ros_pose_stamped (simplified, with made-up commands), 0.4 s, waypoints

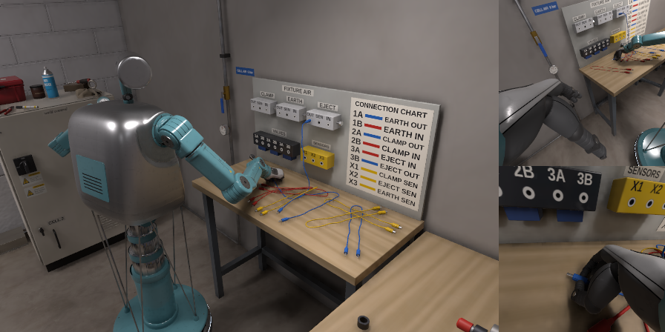R 602 -288 -3, 41 40 -82, 70 -71 0, 1, tips 18 34 106, 19 57 107, 7 44 69. L 306 350 230, -17 -38 -91, -91 42 0, 96, tips 15 12 123, 21 -106 124, 4 -106 125. Base. Camera -716 -1128 790, 73 55 -41, 58 -81 -6
right_pose: {position: {x: 0.6022, y: -0.2883, z: -0.0034}, orientation: {x: -0.882, y: -0.362, z: -0.279, w: 0.114}}
right_gripper: {position: 0.0008}
right_thumb: {thumb_x: 0.0178, thumb_y: 0.0343, thumb_z: 0.1056}
right_index: {index_x: 0.0185, index_y: 0.0566, index_z: 0.1074}
right_middle: {middle_x: 0.0066, middle_y: 0.0437, middle_z: 0.0695}
left_pose: {position: {x: 0.3064, y: 0.3498, z: 0.2303}, orientation: {x: 0.526, y: -0.822, z: 0.117, w: 0.181}}
left_gripper: {position: 0.0960}
left_thumb: {thumb_x: 0.0152, thumb_y: 0.0120, thumb_z: 0.1231}
left_index: {index_x: 0.0212, index_y: -0.1057, index_z: 0.1242}
left_middle: {middle_x: 0.0041, middle_y: -0.1062, middle_z: 0.1253}
base: {forward: 0.0000, left: 0.0000, turn_left: 0.000}

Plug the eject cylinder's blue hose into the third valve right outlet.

right_pose: {position: {x: 0.6006, y: -0.2885, z: -0.0013}, orientation: {x: -0.882, y: -0.361, z: -0.279, w: 0.117}}
right_gripper: {position: 0.0000}
right_thumb: {thumb_x: 0.0185, thumb_y: 0.0425, thumb_z: 0.1021}
right_index: {index_x: 0.0205, index_y: 0.0476, index_z: 0.1024}
right_middle: {middle_x: 0.0066, middle_y: 0.0437, middle_z: 0.0648}
left_pose: {position: {x: 0.3067, y: 0.3497, z: 0.2302}, orientation: {x: 0.526, y: -0.822, z: 0.117, w: 0.181}}
base: {forward: -0.0001, left: 0.0000, turn_left: 0.000}
